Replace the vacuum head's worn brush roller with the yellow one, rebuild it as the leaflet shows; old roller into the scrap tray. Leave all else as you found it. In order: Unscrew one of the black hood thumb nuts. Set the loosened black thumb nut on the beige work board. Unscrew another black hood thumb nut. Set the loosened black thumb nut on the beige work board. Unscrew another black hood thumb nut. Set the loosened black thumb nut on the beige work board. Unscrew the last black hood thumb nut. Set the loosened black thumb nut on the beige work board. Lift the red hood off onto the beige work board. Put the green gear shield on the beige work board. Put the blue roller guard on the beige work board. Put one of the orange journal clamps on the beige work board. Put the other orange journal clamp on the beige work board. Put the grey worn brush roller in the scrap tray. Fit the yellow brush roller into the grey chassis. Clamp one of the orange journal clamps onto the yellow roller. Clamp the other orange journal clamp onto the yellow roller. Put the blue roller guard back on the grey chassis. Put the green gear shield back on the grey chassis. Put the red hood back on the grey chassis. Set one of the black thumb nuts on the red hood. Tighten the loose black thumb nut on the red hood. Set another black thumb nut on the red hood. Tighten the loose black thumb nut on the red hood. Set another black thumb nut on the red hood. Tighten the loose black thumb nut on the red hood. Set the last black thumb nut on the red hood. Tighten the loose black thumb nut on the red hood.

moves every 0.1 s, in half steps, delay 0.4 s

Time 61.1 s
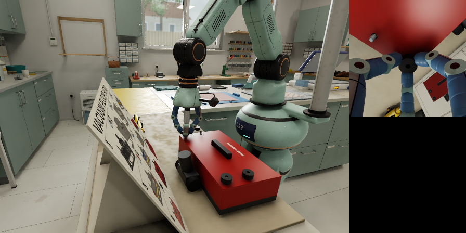C519 R509559393500600500420500440020t500483646i515510646m484508646e561441435

R500500500500390500500
R502498499500392500500
R502498499500392500500m515493492
R502498499500388500500
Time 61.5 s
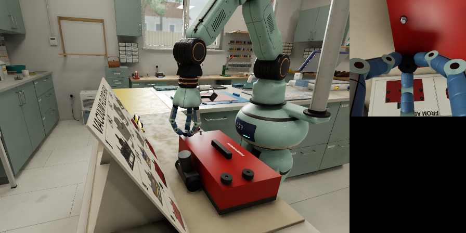C519 R509559393500600500501500400019t500483646i515509646m485509646e561441435

R500498500500390500500
R501498502501392502500
R501498502501392502500
R501498502500390500500
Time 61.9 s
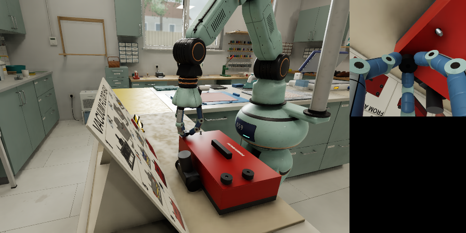C519 R509559393500600500574500433020t500483646i516509646m485509646e561441435

R501498502500390500500
R500498500500400500500
R500498500500436500500
R500498500500474500500
